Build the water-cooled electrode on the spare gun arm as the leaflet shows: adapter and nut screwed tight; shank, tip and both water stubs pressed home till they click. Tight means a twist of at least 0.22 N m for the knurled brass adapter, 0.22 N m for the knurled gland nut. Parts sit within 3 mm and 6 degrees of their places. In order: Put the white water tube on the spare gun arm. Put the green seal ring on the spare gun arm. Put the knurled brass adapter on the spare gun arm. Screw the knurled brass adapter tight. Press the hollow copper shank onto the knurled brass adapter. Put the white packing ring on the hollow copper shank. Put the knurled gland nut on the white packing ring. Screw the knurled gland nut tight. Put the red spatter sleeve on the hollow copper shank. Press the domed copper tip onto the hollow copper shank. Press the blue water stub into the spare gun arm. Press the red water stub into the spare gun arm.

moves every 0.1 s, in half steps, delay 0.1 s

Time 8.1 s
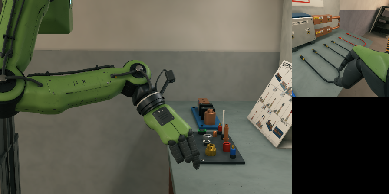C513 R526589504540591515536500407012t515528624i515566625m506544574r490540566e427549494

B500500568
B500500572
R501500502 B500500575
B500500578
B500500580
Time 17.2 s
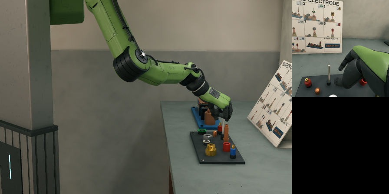C513 R572613684517590539592500461012t515528624i515566625m506544574r490540566e490554622

R510514528500494500500t500504500i500496500
R507508521500496500500t500504500i500496500
Rt500503499i500497499m500500499r500500499
R501500502t500501500i500499500m499500500
Rt500502500i500497500m500500499
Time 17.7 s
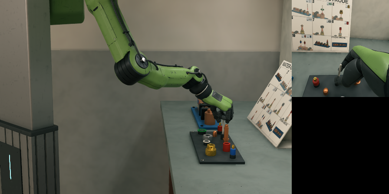C513 R574616690515591540594500465006t515532624i515562625m506544574r490540566e490558629

Rt500500501i500499501m500500501
Rt500503500i501496500r500500501
Rt500504500i501495500
hold
Rt499504500i500495500
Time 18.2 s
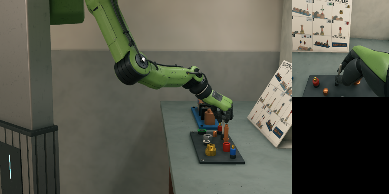C513 R574616690515591540594500465001t515535624i516558625m506544575r490540566e490558629

Rt499503500i500495500
Rt499500500i500497500
Rt501504499i501496498m500500499r500500499
Rt501508497i501492496m500500497r500500497
Rt501509497i501493497
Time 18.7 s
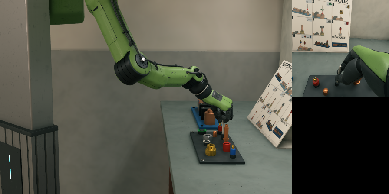C513 R574616690515590540594500465000t515536625i516554626m506544574r490540566e490558629

Rt501510497i501492497m500500497r500500497
Rt501509498m500500497r500500497
Rm500500497
Rm500500497r500500497
hold
R500494500499498498500t501508497m500500497r500501497
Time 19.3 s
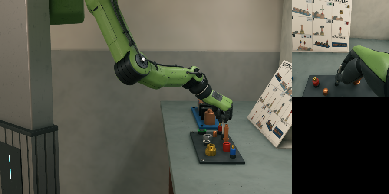C513 R574616690515591540594500465000t515538624i516554625m506544569r490540561e490558629

R498486501498494496500
R496478502498494496500
R496470502499500498500m500500497r500501498
R499458503500506500500
R499450507500510500500
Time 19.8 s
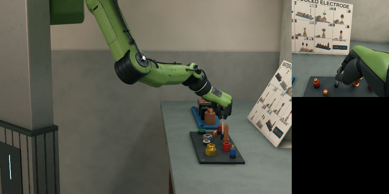C513 R574612690516591539594497467000t515538624i516554625m506544566r490542558e491556627

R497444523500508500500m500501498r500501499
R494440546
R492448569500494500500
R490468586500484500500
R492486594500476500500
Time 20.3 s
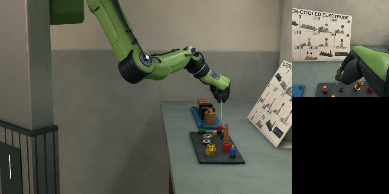C513 R573598697518590539593497463000t515538624i516554625m506545563r490543556e493557632

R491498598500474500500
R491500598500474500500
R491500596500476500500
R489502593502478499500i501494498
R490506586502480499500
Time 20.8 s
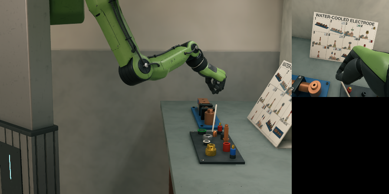C513 R571595725508591541599497486000t515540623i517551624m506545562r490543556e492563654

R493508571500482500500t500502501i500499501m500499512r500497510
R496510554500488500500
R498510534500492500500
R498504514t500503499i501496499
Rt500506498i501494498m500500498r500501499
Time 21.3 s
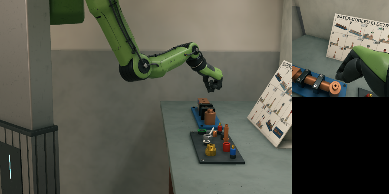C513 R569598742502591542600497500000t515540625i516552626m506544574r490540565e492564668

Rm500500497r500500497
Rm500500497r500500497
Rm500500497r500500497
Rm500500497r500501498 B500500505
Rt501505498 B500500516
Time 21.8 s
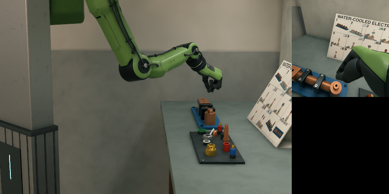C513 R569598743502591542600497501000t515540625i517551625m506544571r490540563e492564668

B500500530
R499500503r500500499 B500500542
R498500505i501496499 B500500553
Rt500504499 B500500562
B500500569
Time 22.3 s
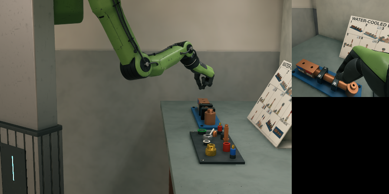C513 R560598761497591542599498513000t515540624i517551626m506544568r490541561e492564678

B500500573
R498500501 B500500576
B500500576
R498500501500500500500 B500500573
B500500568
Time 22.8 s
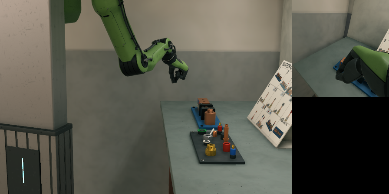C513 R532598798485591540592498539000t515540624i517551625m506544568r490541560e489564700

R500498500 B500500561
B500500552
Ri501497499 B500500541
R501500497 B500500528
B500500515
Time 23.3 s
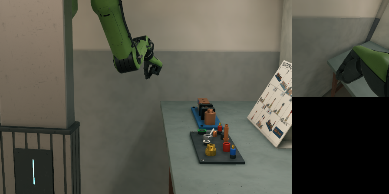C513 R504598820477591536582498558000t515539624i517551625m506544568r490541560e483564715

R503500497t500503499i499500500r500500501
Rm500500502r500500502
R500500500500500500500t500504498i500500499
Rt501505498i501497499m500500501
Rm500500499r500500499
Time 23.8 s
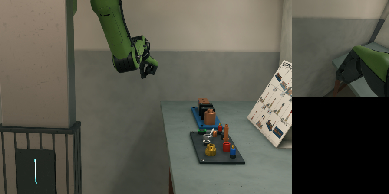C513 R500598822477591535580497560000t514539624i517552626m506544569r490541562e482564717

hold
hold
R514502478494506501500
R531504457488514503500t500500499i500501500m500500501r500500501
R545506438484522503500t500493500i499508500m500500503r500499503
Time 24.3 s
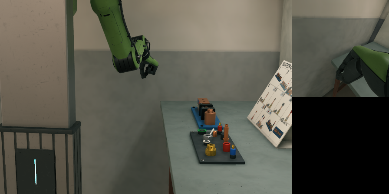C513 R501598822477591535580498560000t515540624i518552626m506544569r490541561e483564716

R552506426481526502500t500488500i498514500m500500505r500499505
R556508420480528500500i498512500
R557508422480528500500t500494501i499507500
R557508422478530499500i499502500
R557508422477530497500
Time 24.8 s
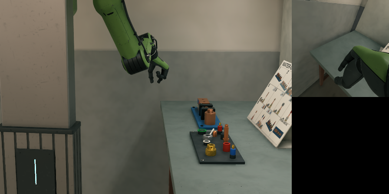C513 R515600801482595524592508537010t515529624i516565626m507544574r490540566e493563706

R557508422476530495500t500501500
R556508420476530495500
R557508422475530494500
R559508421474530492500
R559508421474528492500
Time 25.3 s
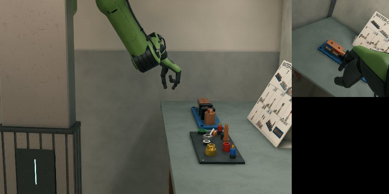C513 R530603779490599507599510508010t515529624i515565626m507544574r490540566e502559699

R557508422474526492500
R557508422474524492500
R559508421474522490500
R559508421472522491500
R557508422473520493500
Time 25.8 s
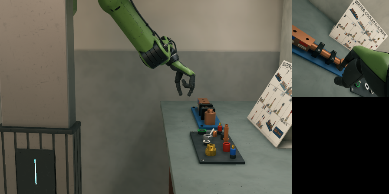C513 R545605757496599485598501482010t515530624i515565626m507544574r490540566e509554695

R557510422473516493500t500501500
R559512421473512494500
R557520422474510496500
R556530424479508498500
R547542433483504501500
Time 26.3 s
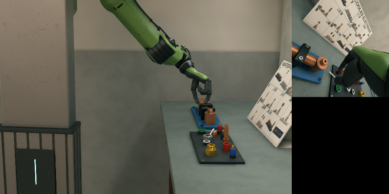C513 R560609734497592461595490469009t515530624i515565626m507544574r490540566e515550692

R538546443488500503500
R528542459495498502500
R517534470497498503500
R508518483
hold
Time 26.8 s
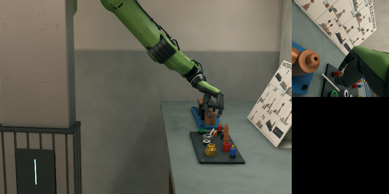C513 R570620720494588453595490469009t515531624i515565626m507544574r490540566e515550691

R500500500
hold
R499502503
R498512505502498504500
R498524510503496507500
R497534508503498507500
